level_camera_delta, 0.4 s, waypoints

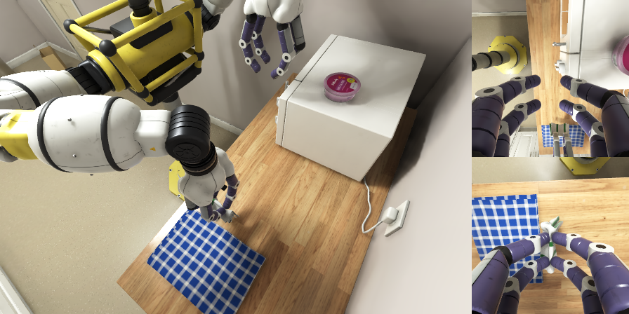R -121 668 297, 0 100 1, 59 -1 81, 1, tips 29 -11 234, 29 15 234, -29 12 235, -29 -13 235. L 73 438 667, 0 100 0, 80 0 -60, 40, tips 29 33 234, 29 -33 235, -29 -33 234, -29 33 235. Camera 797, -7 82 57, 100 9 0

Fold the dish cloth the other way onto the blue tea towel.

R499503456499499501499t500513494i500479491m500478490r500522490 L500500500500500500500t500499500i500500500m500500500r500501500
